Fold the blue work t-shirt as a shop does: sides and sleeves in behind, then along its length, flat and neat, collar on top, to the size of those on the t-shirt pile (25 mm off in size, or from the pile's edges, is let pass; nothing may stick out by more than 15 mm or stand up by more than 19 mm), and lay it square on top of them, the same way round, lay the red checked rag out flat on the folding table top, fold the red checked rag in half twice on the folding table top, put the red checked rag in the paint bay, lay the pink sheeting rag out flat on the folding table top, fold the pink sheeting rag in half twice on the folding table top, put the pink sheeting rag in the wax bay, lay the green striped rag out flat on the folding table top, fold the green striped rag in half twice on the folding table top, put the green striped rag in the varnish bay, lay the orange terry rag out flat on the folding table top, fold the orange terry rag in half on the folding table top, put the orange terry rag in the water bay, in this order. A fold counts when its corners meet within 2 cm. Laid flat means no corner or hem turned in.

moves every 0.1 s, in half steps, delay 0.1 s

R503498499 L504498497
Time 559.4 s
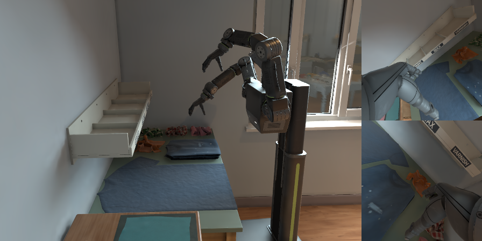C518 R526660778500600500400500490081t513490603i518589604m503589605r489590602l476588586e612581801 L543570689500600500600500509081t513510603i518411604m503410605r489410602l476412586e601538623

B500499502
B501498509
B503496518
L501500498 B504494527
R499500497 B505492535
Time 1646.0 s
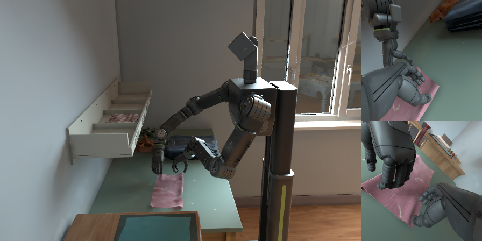C518 R467706658500600500493500400036t513515605i518564605m503564605r489564603l477566592e521628718 L495706657501600499594499467030t513482604i518439605m504439605r489438602l477437592e544663578

hold
R501498498
hold
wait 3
R503500495 L503498495
L501498494
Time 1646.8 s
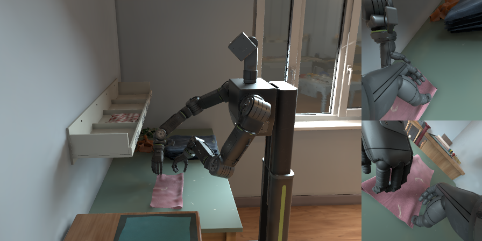C518 R467706657500600500493500400036t513515605i518564605m503564605r489564603l477566592e520629718 L495706658500600499594500467030t513482604i518439605m504439605r489438602l477437592e543663579

hold
hold
hold
R500510500502500501500 L506510501e492496498
R499522502 L510524502502500501500e486492496
R499530502 L508532502e488494497
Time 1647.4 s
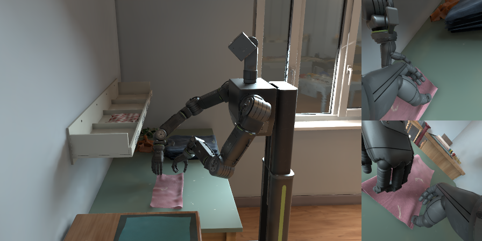C518 R467708657500600501493501400036t513515605i518564605m503564605r489564603l477566592e520629717 L496707658500600499595500467030t513482604i518439605m504439605r489438602l477437592e542663578

R500530500 L506532501
R501522498 L503522499
L503512499
hold
hold
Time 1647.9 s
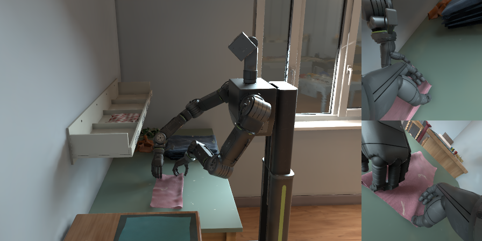C518 R467712657500600501493501400036t513515605i518564605m503564605r489564603l477566592e520632715 L496712658500600500595500467030t513482604i518439605m504439605r489438602l477437592e542663578

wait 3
R503500499 L503500499
R503504499 L503504499
R503506499 L503506499
R501506498 L501508498
R501506498 L501508498
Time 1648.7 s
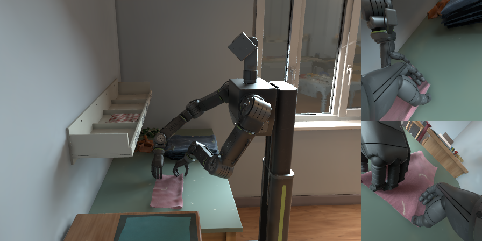C518 R467713658500600501493501400036t513515605i518564605m503564605r489564603l477566592e520632715 L496713658500600500594500467030t513482604i518439605m504439605r489438602l477437592e542663578

R501506498 L502508496
R503508499
hold
Ri500500501
hold
Rm500501501
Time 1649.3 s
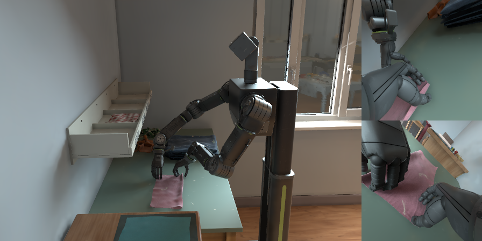C518 R467713657500600501493501400036t513515604i518563605m503563605r489564603l477566592e520633714 L496713658499600500594501467030t513482604i518439605m503439605r489438602l477437592e543663578

Lm500500501
Ri499501500
Li500500501m500499501
R502508496t500505500i500495500m500495500r500494500l500495500 L501508498t500496500i500504500m500504500r500505500l500505500
R502506492 L496506500499500497500t500495500
R501506487t500505500r500494500l500495500 L493506501i500506500m500504500r500506500l500505500
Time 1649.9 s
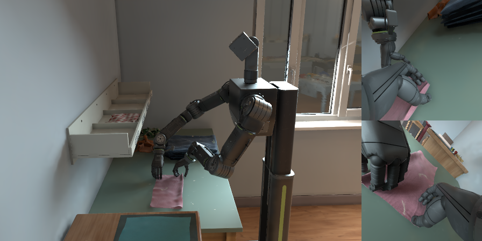C518 R467713657500600500493500400031t513517605i518560605m503560605r489559603l477562592e520633714 L496713658499600500594501467025t513479604i518441605m504442605r489442602l476440592e542663578

R500506485t500505500i500495500m500495500r500494499l500495500 L490506502t500496500m500504500r500506500l500505500
R500506485t500505500i500495500m500495500r500494500l500495500 L490506502t500496500i500504500m500504501r500506500l500505500
R501506483t500506500i500495500r500494500l500495500 L488506501t500496500i500505500m500504501r500506500l501505500
R500506485t500507499i500495500m500496500r500495500l500495500 L491506500t500496500i500504500m500504501r500506500l501506500
Rt500507499i500496500m500496500r500494500l500495500 Lt500495500i500503501m500504501r500506500l500505500
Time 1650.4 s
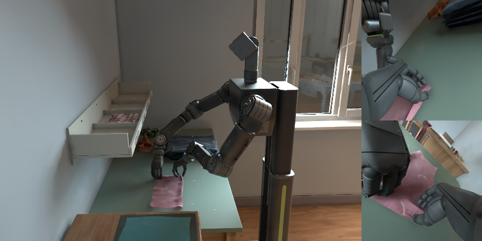C518 R466713654500600501493501400020t512519605i518551605m504552605r489550602l477554592e519633712 L494713659500600500594500467013t513476605i517450605m504450605r489452603l477449592e541662580

R501504494t500502499i500496500m500496500r500494500l500495500 Lt500494500i500504501m500504501r500506500l500505500
Ri500496501m500496501r500494500l500495500 L499506497t500492499i500504500m500505500r500506500l500505500
Ri500496500m500496500r500494500l500495500 Lt499491499i500506500m500505500r500506500l500505500
R503506499i500495500m500496500r500494500l500495500 L502506496t499491499i500507499m500505500r500506499l500506500
Ri500494499m500495500r501494500l500495500 Lt499497499m500505500l500506500
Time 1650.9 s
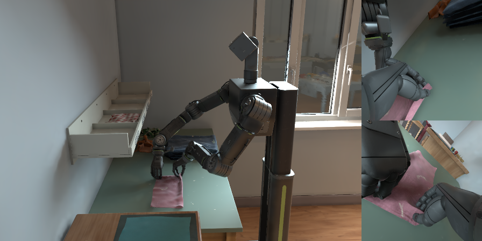C518 R466713653500600501493501400013t512520604i518545605m504546605r489541603l477546592e519633712 L493713659500600500594500467004t514472606i517456606m503455606r489461602l476457592e541662580

Rl500495500 Li500506498m500504500
R504504502i500495499m500496500l500495500 Lt499489497m500502499
Ri500496499m500496500l500496500 Lt500482495i500506498m500503498
Rm500496500 Lt500478493i499508497m500504498
Rt501506500i499500500m500501500
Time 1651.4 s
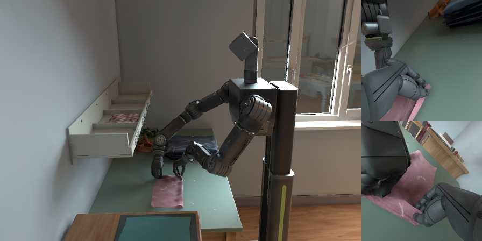C518 R466713653500600501493501400006t512520604i518539604m504539605r490538603l476540592e519633712 L493713659500600500594500467000t514469605i517458606m503459604r489462602l477460592e541662580

R502504501t501513498i499498499m500500499 Lt501482493i499510496
Rt502518496i499495498m500498499
Rt502517495i499494497m500496498 Lt501481493
Rt501514496
Rt501514496i499494498m500496499
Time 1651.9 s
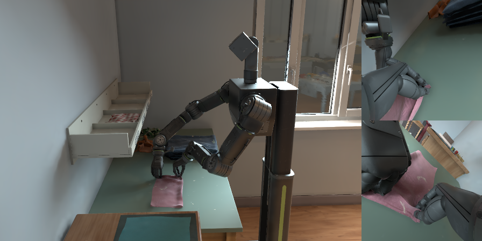C518 R466713654500600501493501400000t513527604i517538604m503540604r490538603l476540592e519633712 L493713659500600500594500467000t514469605i519457606m503459604r489462602l477460592e541662580

hold
Lm501503499
R501502498t501514496i500493497 L501502498
R502498496 L501500498e489494495
R502492496 L502494496e482490492
R502486496t502515495m501496498 L503488495e478488490
R502478496i501492496 L501480494
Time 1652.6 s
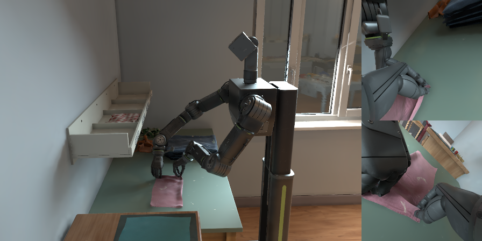C518 R466712653500600501493501400000t512527604i516539604m503539605r490538603l476540592e519633713 L493712659500600500594500467000t514467605i519457606m504459605r489462602l477460592e539661579

R504472497 L503476495
R504472495 L503474495
R503476495499500497500 L503476495
R503482495 L503480495
R502486496 L502486496
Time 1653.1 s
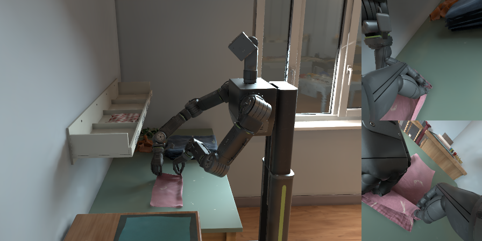C518 R467708653501600501493501400000t513528604i518539604m503539605r490538603l476540592e519630714 L493708658500600500594500467000t513467605i519457606m504459605r489462602l477460592e537660577

hold
R501494498
L503496499
hold
hold
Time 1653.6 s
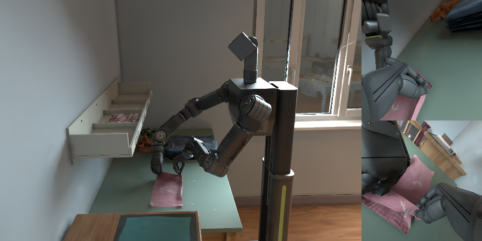C518 R466707653501600500493501400000t513528604i518539604m503539605r490538603l476540592e519630715 L493707658500600500594500467000t513467605i519457606m504459605r489462602l477460592e537660577

hold
R503500499
R504502502
R504504506
R505506509
R503508512
R505510513
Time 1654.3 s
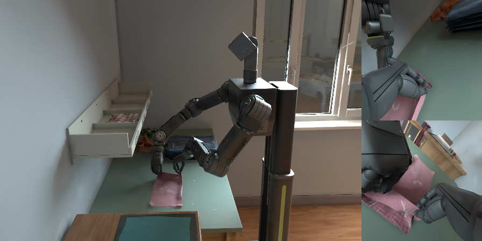C518 R467708654501600500493500400000t513528604i518539604m503539605r490538603l476540592e519631715 L493707658500600500594500467000t513467605i519457606m504459605r489462602l477460592e537660577

R506512516501500503500
R508514517
R506512516
R505510513
R502508510
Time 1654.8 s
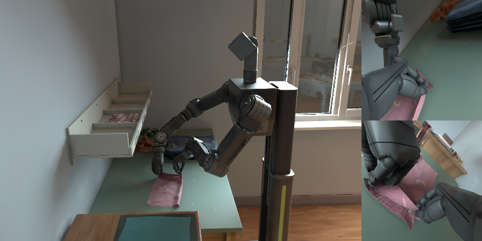C518 R467710657500600501493501400000t513528604i518539604m503539605r490538603l476540592e521632716 L493707658500600500594500467000t513467605i519457606m504459605r489462602l477460592e537660577

R502506505
hold
hold
hold
Ri499492497
Rt500507498i499500500m500503500r499506501l498505501
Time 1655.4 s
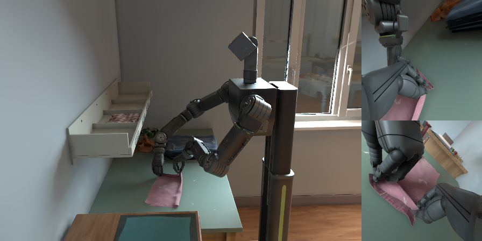C518 R467711658500600501493501400000t513528604i518539604m503539605r490538603l476540592e521632716 L493707658500600500594500467000t513467605i519457606m504459605r489462602l477460592e537660577

Rt500496500i500513502m500516501r498520502l498514501
Rt499488501i500522502m500525502r499523500l500523500
Rt500485501i500523500m500520501r500519499
Rt500489500i499515499m500511499
Rt500495500i499507499r501505499l502506499
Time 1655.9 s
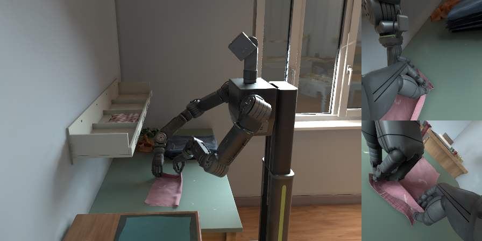C518 R467711658500600501493501400031t513517605i519560606m503562606r489561603l476562592e521632716 L493707658500600500594500467000t513467605i519457606m504459605r489462602l477460592e537660577

Rt500499500
hold
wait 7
R504494502497502501500
R507490503496502500500
R509486509489506499500 L501496498
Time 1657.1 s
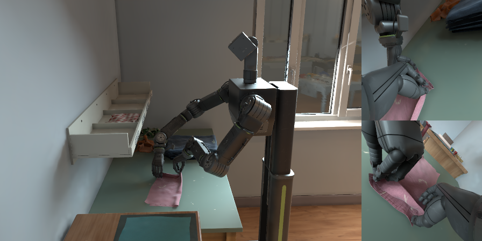C518 R467711659500600500493500400036t513515605i518564605m503564605r490564602l477566592e522632717 L493707658500600500594500467000t513467605i519457606m504459605r489462602l477460592e537660577

R510482511484508501500 L501494498
R514486518479512503500 L501492498
R517492521474516503500 L501492498
R520498523471516504500 L501492498
R521500521471518506500 L503492499
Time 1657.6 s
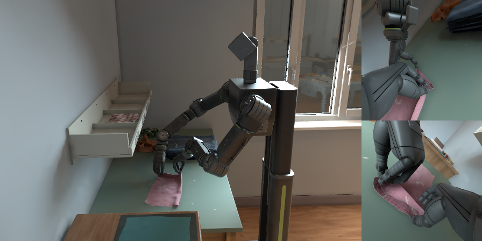C518 R470709662498599485484485402036t513515605i518564605m503564605r490564602l477566592e529634723 L493706658500600500594500467000t513467605i519457606m504459605r489462602l477460592e537660577

R525502518470516508500 L503492499
R526504514470516508500 L503492499
R526506510472514507500 L501492498
R523506507475512506500e540524508 L501492498
R521506503480510506500
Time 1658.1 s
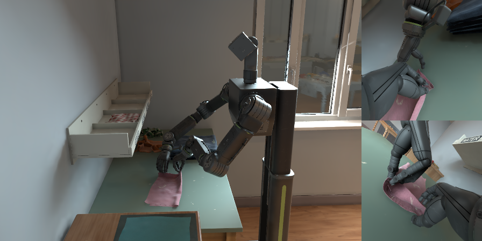C518 R474710664491594467476466409036t513515605i518564605m503564605r490564602l477566592e540640727 L493704658500600500594500467000t513467605i519457606m504459605r489462602l477460592e537659577

R515504500487506505500 L501494498
R511502501492504503500
hold
hold
hold
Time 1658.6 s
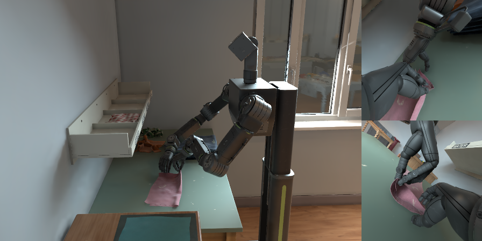C518 R476710665487591460473458413036t513515605i518564605m503564605r490564602l477566592e543641728 L493704658500600500594500467000t513467605i519457606m504459605r489462602l477460592e537659577

hold
R498500499t500497500i500502500m500503500r500502500l500502500
R496500500i500503500r500503500
R489500504l500502500
R485498508
R482498511
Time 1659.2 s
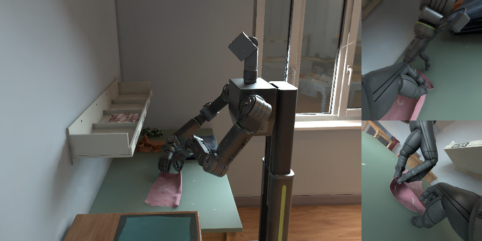C518 R474711666488591460473458413041t513513605i518567605m503566605r490567602l477568592e542642727 L493704658500600500594500467000t513467605i519457606m504459605r489462602l477460592e537659577

R481498513
R484498510
R490498507
hold
R500498500
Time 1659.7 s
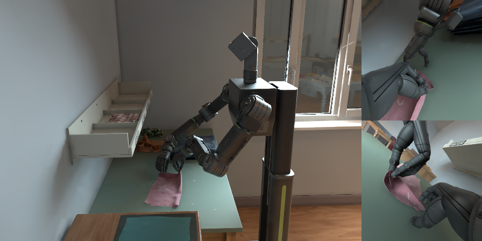C518 R471710668487591460473458413042t513512605i518567605m503566605r490567602l477568592e541642725 L493704658500600500594500467000t513467605i519457606m504459605r489462602l477460592e537659577

hold
R501498498
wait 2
R502498492
R500498485
R501498478
R500498476
R500498476
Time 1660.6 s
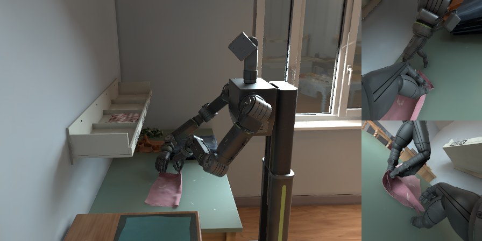C518 R471710665488591460473458413042t513512605i518567605m503566605r490567602l477568592e540643725 L493704658500600500594500467000t513467605i519457606m504459605r489462602l477460592e537659577

R500498476
R499498478
R499500478
R498500477
R498498477
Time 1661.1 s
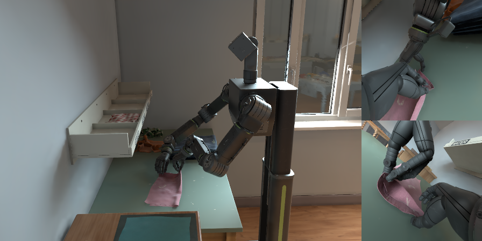C518 R471711661488591460473458413042t513512605i518567605m503566605r490567602l477568592e539643723 L493704658500600500594500467000t513467605i519457606m504459605r489462602l477460592e537659577

R496500476
R494500480
R496500485
hold
hold
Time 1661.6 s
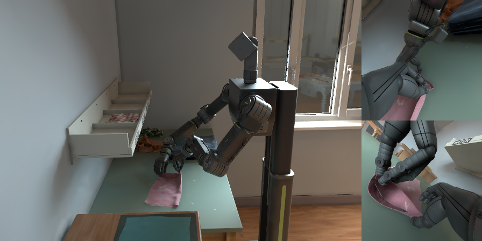C518 R470711657488591460473458413042t513512604i518567605m503566605r490567602l477568592e537644721 L493704658500600500594500467000t513467605i519457606m504459605r489462602l477460592e537659577

hold
R504500502t500503500i500497500m500497500r500497500l500497500
R504500506t500506500i500495500m500495500r500495500l500495500 L501500498
R502498514502500501500i500495500r500495500 L501502498
R502496519t500505500i500495500m500495500r500495500l500495500e496488509 L503506499
R502488519507496499500t500501500i500499500m500499500r500494500l500495500e490478513 L504510497
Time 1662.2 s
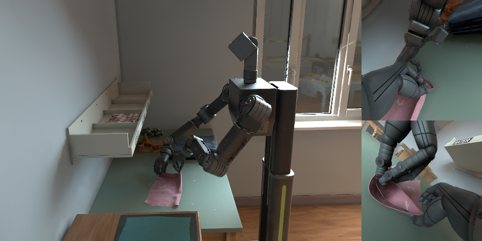C518 R470711659487591460473458413032t513517605i518562605m503562605r490563602l477564592e538643722 L493704658500600500594500467000t513467605i519457606m504459605r489462602l477460592e537660577

R500482515515494496500t500506499i500497500m500498500r500494500l500495500 L505516498
R498474508523490493500t500501500i500499500m500499500r500498500l500498500 L506520496
R496474500528486493500t500506499i500496500m500498500r500497500l500497500 L508522497
R495476496530484492500t500499500i500499500r500502500l500502500 L506520496
R494478493530484492500 L505518498
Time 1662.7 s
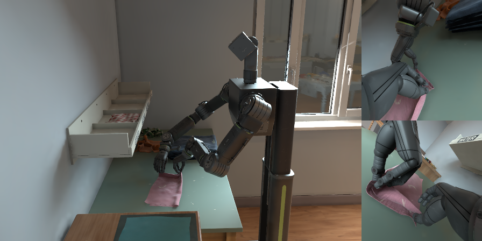C518 R469707661493596474479473406024t513522604i518558605m503559605r490557602l477558592e532636725 L494708658500600500594499467000t513467605i519457606m504459605r489462602l477460592e538660577

R495482487532484493500 L504518497
R495486482531482495500 L505516498
R497490479529484496500 L505514498
R497492479526486497500 L505510498
R500494480521488499500 L504506500
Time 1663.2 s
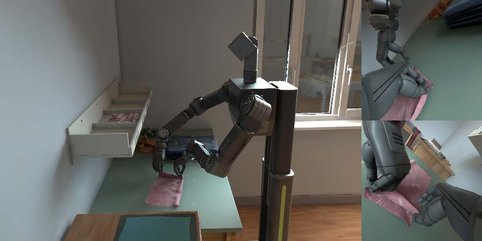C518 R468705659499600494489494401026t513520604i518558605m503559605r490559602l477561592e524629721 L495712658500600500594500467000t513467605i519457606m504459605r489462602l477460592e539661578

R500496485514492498500 L503504499
R501496487509494500500
L503500499
R502498496
R504498497500500500500
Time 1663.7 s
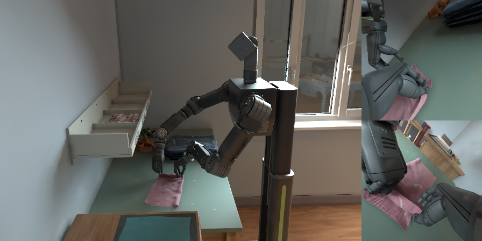C518 R468704657500600501493501400026t513520604i518558605m503559605r490559602l477561592e521628719 L495712658500600500594500467000t513467605i519457606m504459605r489462602l477460592e539661578

hold
hold
hold
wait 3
R502498496t500495500i500505500m500505500r500505500l500505500
R502498492500498500500
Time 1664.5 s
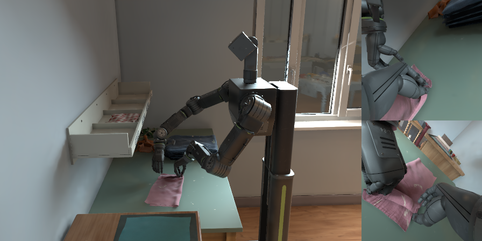C518 R468704657500600500493500400026t513520604i518558605m503559605r490559602l477561592e521628719 L495712658500600500594500467000t513467605i519457606m504459605r489462602l477460592e539661578

R503498484
R504500478500496500500
R505502471503496499500
R506504468503494499500e483500479
R507506466
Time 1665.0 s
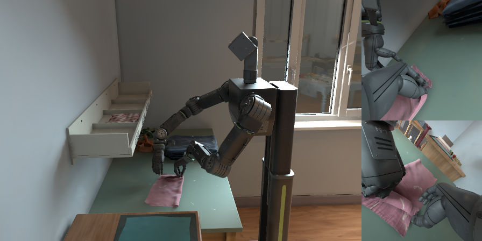C518 R468705653500600501496501400036t513515604i518563605m503563605r490564602l477566592e519628717 L495712658500600500594500467000t513467605i519457606m504459605r489462602l477460592e539661578

R506508468502494501500
R504516478
R501524487
R503528495
R502526496
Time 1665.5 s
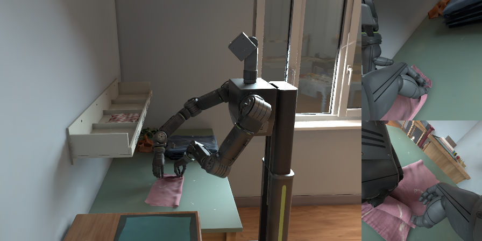C518 R469708649500600502498502400036t513515604i518563605m503563605r490564602l477566592e518630713 L495712658500600500594500467000t513467605i519457606m504459605r489462602l477460592e539661578

R503520499
R503512499500500500500
R503506499
hold
hold
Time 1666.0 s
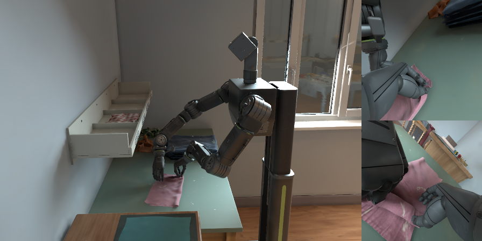C518 R469712649500600502498502400036t513515604i518563605m503563605r490564602l477566592e518632711 L495712658500600500594500467000t513467605i519457606m504459605r489462602l477460592e539661578

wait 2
R503500499
R503502499
R503504499
R501506498
R501506498
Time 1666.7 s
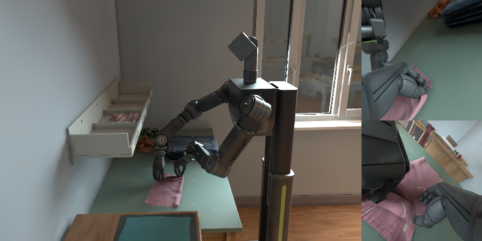C518 R469712649500600502498502400036t513515604i518563605m503563605r490564602l477566592e518633711 L495712658500600500594500467000t513467605i519457606m504459605r489462602l477460592e539661578

R501506498
R503506499
R503506499
hold
Rt500500501i500501500
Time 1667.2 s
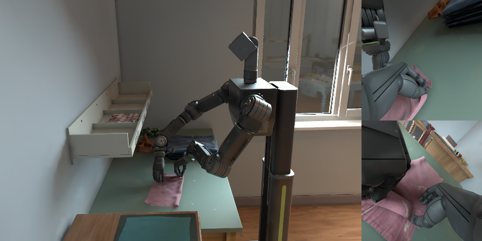C518 R469713649500600501498501400036t513515604i518563605m503563605r490564602l477566592e518633710 L495712658500600500594500467000t513467605i519457606m504459605r489462602l477460592e539661578

hold
hold
R502506501t500493500i500507500m500507500r500506500l500506500
R502504505t500485500i500514500m500514501r500511500l500511499
R504504511t500477499i499522499m500522500r500515500l500514498
R504504515t500472496i499526497m500527498r500516500l500513496
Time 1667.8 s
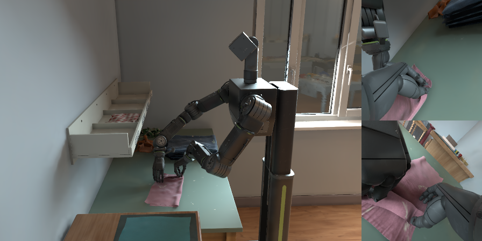C518 R469713650500600502498502400058t513504605i518575606m503573605r490574603l477576591e518633711 L495712658500600500594500467000t513467605i519457606m504459605r489462602l477460592e539661578

R504504515t500483497i499521495m500525497
R504502515t500497500i500507499m500518498l500505498
R502500514t500505502i501496502
R502500514i501492503m500502500r500501500
R503502512m500497501
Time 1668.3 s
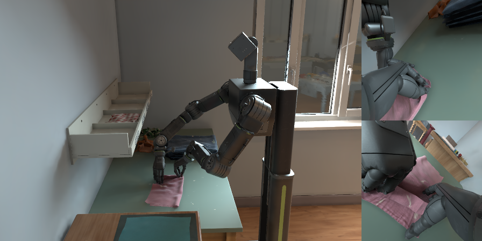C518 R469714653500600501498501400081t513492604i518590604m503598603r489585602l477584588e520633713 L495712658500600500594500467000t513467605i519457606m504459605r489462602l477460592e539661578

R503504508t500506501i500493502m500493502r500497500l500498501
Rt500512502i500491502m500490502
R502504501t500515502i500489502m500489502l500498501
Rt500510501i500492502r500498500
Rt500503500l500499500
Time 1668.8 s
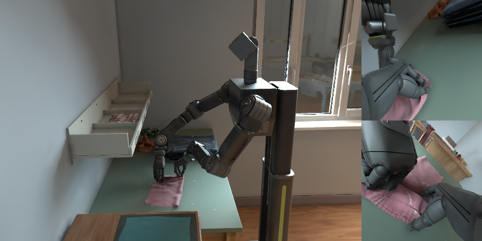C518 R469713654500600501498501400069t513504606i518582606m503589604r490582602l477582589e520633713 L495712658500600500594500467000t513467605i519457606m504459605r489462602l477460592e539661578

Rt500499499i500498500m500496501r500498500
Rt500497499m500497501
Rt500496499i500499500r500498500l499501500
R504504502i500498500m500496501r500498500l499501500
R504498502r500498500
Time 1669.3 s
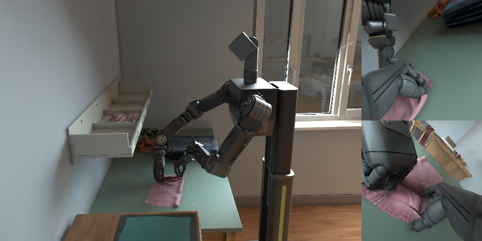C518 R469713654500600500498500400072t513501605i518582605m503589605r490579602l477579590e520634713 L495712658500600500594500467000t513467605i519457606m504459605r489462602l477460592e539661578

R503492499
R503484499t500499500i500499500r500499500l500499500
R502474501r500499500
R501466503t500495500i500504500m500498500r500506500l500505498
R502466505t500494500i500503501m500500499r500507500l500507497
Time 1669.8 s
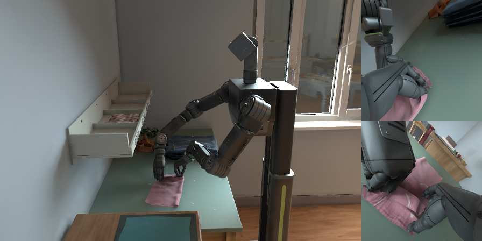C518 R469710654500600502498502400071t513499605i518581605m503585605r490579602l477579590e520631715 L495712658500600500594500467000t513467605i519457606m504459605r489462602l477460592e539661578

R503506499i500503500m500501500r500507500
Rt500497500i500502500m500501500
R503518493
hold
hold
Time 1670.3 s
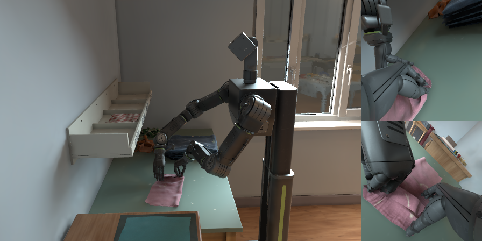C518 R469711654500600502498502400079t512494604i518585606m503585605r490586603l477585588e520632715 L495712658500600500594500467000t513467605i519457606m504459605r489462602l477460592e539661578

R503496495t500503500i500499500m500496500r500497500l500497501
R502494492t500509500i500493500m500490500r500492500l500492503
R503490484t500512500i500490500m500488500r500489500l500492504
R503486479499500502500t500511500i500490499m500488500r500489500l500493503
R504480473t500511500i500490500m500488500r500489500l500490502
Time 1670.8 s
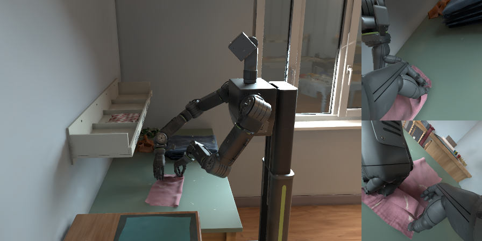C518 R470709652500600501498501400054t513506605i518574605m503572605r490573603l477576591e520632714 L495712658500600500594500467000t513467605i519457606m504459605r489462602l477460592e539661578

R504478469t500512500i500489500m500488500r500489500l500486501
R504478469t500511500i500488500m500495500r500489500
R505482471498500499500t500503500i500496500m500495500r500495500l500498499
R506484478t500503500i500496500m500497500r500496500l500499500
R505488485m500498500l500499500
